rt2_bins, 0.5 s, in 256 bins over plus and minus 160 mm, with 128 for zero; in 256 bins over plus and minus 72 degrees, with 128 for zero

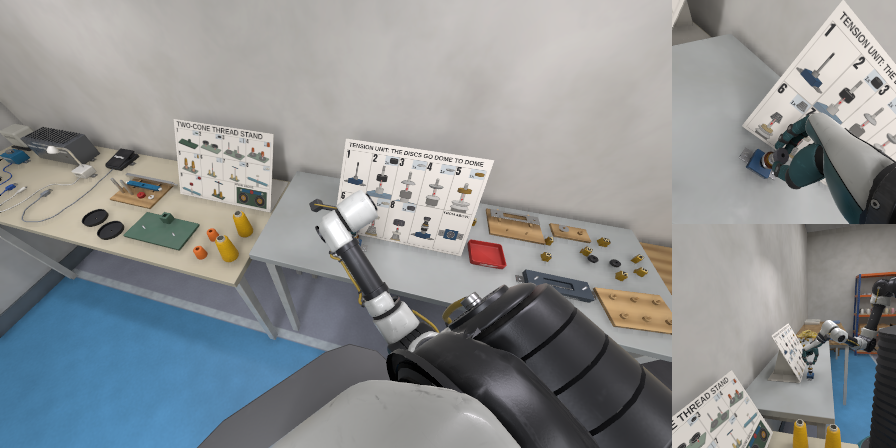R 433 -346 92, 0 0 -100, 71 -70 0, 17, tips 15 31 124, 24 62 126, 6 63 125, -11 43 56, -22 42 51. Base. Head -32 50. Camera 58 -45 688, 54 -34 -77, -53 -85 0

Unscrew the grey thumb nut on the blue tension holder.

0 128 127 128 128 128 160 249 128 134 126 128 126 128 127 126 127 128 128 128 128 128 128 128 128 128 128 128
